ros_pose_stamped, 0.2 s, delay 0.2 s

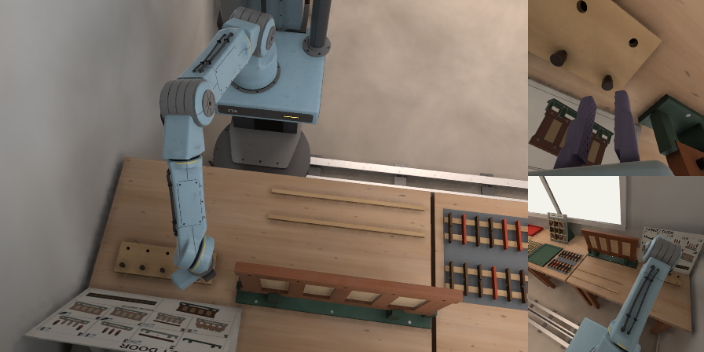R 685 -37 66, 0 0 -100, -72 70 0, 21. Base. Camera 940 180 1287, -40 -8 -91, -14 99 -2
pose: {position: {x: 0.6847, y: -0.0368, z: 0.0660}, orientation: {x: 0.388, y: -0.922, z: 0.002, w: 0.002}}
gripper: {position: 0.0214}
base: {forward: 0.0000, left: 0.0000, turn_left: 0.000}

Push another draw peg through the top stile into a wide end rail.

pose: {position: {x: 0.6839, y: -0.0365, z: 0.0626}, orientation: {x: 0.390, y: -0.921, z: 0.001, w: 0.001}}
base: {forward: 0.0000, left: 0.0002, turn_left: 0.000}
